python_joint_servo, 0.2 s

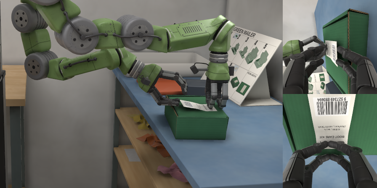R joints -18 35 43 19 39 -118 -30, 633 -23 84, 2 -1 -100, 4 100 -1, 0, tips 18 -10 141, 18 3 140, -18 6 141, -18 -7 141. L joints -36 -29 33 106 -7 -62 42, 511 -17 116, 86 -22 -46, -45 12 -89, 31, tips 18 24 146, 18 -23 146, -18 -23 146, -18 24 147. Torso joints 734. Base. Camera 163 -1469 531, 14 95 -27, 99 -14 5
right.servo_j([-0.316, 0.611, 0.756, 0.326, 0.678, -2.062, -0.524])
right.gripper.move(0.000)
right.move_thumb(0.018, -0.010, 0.141)
right.move_index(0.018, 0.003, 0.140)
right.move_middle(-0.018, 0.006, 0.141)
right.move_ring(-0.018, -0.007, 0.141)
left.servo_j([-0.629, -0.500, 0.578, 1.856, -0.131, -1.077, 0.738])
left.gripper.move(0.031)
left.move_thumb(0.018, 0.024, 0.146)
left.move_index(0.018, -0.023, 0.146)
left.move_middle(-0.018, -0.023, 0.146)
left.move_ring(-0.018, 0.024, 0.147)
torso.move(0.734)
base.move(0.000, 0.000, 0.000)

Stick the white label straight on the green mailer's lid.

right.servo_j([-0.317, 0.599, 0.737, 0.338, 0.669, -2.029, -0.537])
right.gripper.move(0.026)
right.move_thumb(0.018, -0.023, 0.148)
right.move_index(0.018, 0.021, 0.146)
right.move_middle(-0.018, 0.020, 0.147)
right.move_ring(-0.018, -0.021, 0.146)
left.servo_j([-0.630, -0.506, 0.579, 1.860, -0.130, -1.079, 0.740])
left.gripper.move(0.034)
left.move_thumb(0.018, 0.025, 0.146)
left.move_index(0.018, -0.025, 0.146)
left.move_middle(-0.018, -0.025, 0.146)
left.move_ring(-0.018, 0.025, 0.146)
base.move(0.000, 0.000, 0.001)
